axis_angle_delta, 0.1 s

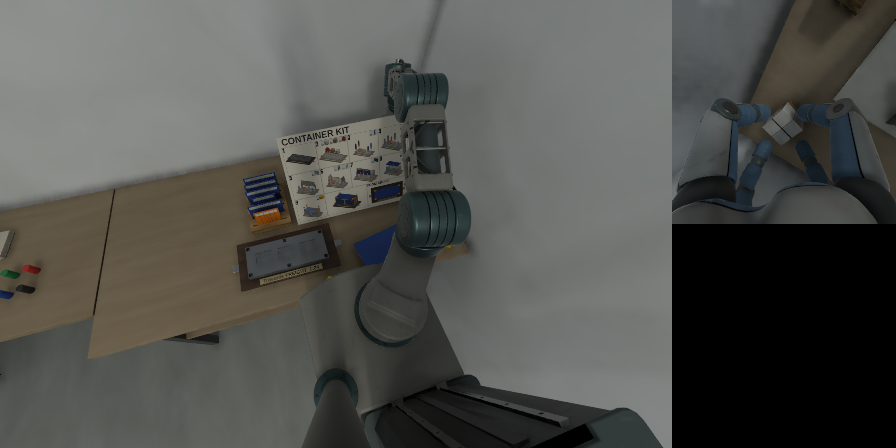R 681 -313 56, 5 -20 -98, 30 94 -18, 56, tips 0 -37 158, 37 0 158, 0 37 157, -38 0 157. Base. Head -17 62. Camera 2 144 786, 45 -14 -88, -29 -96 0

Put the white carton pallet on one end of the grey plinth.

position: 0.0 -0.1 -0.5; rotation: -0.05 -0.93 0.37 0.1; gripper: 5.6; thumb: 0.0 0.0 -0.1; index: 0.0 0.0 0.0; middle: 0.0 0.0 0.0; ring: 0.0 0.0 0.0
base: 0.0 0.0 0.0
